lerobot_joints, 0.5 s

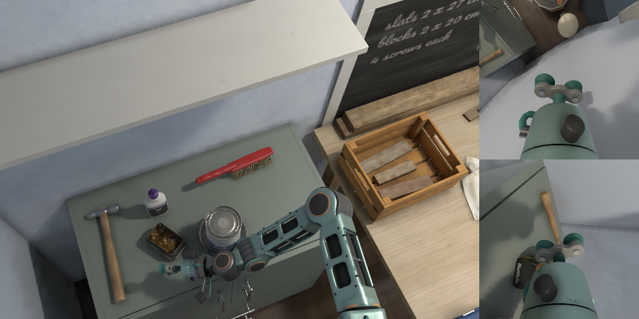R joints 88 63 50 108 -22 23 -17, 616 -306 107, 87 33 -36, 26 31 91, 40. L joints 157 -4 2 63 38 -94 -35, 555 247 571, 0 0 -100, 0 100 0, 40. Torso joints 744. Camera 315 -31 1530, 15 -43 -89, -92 -39 3
{"right_j1.pos": 88.3, "right_j2.pos": 62.8, "right_j3.pos": 49.8, "right_j4.pos": 108.1, "right_j5.pos": -22.1, "right_j6.pos": 23.4, "right_j7.pos": -16.6, "right_grip.pos": 100, "left_j1.pos": 157.0, "left_j2.pos": -3.9, "left_j3.pos": 2.3, "left_j4.pos": 63.4, "left_j5.pos": 38.3, "left_j6.pos": -94.3, "left_j7.pos": -34.5, "left_grip.pos": 100, "t1.pos": 744.2}

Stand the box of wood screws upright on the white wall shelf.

{"right_j1.pos": 79.0, "right_j2.pos": 63.0, "right_j3.pos": 50.8, "right_j4.pos": 113.7, "right_j5.pos": -42.7, "right_j6.pos": 44.1, "right_j7.pos": -19.5, "right_grip.pos": 100, "left_j1.pos": 157.0, "left_j2.pos": -3.9, "left_j3.pos": 2.4, "left_j4.pos": 63.5, "left_j5.pos": 38.3, "left_j6.pos": -94.3, "left_j7.pos": -34.5, "left_grip.pos": 100, "t1.pos": 744.2}
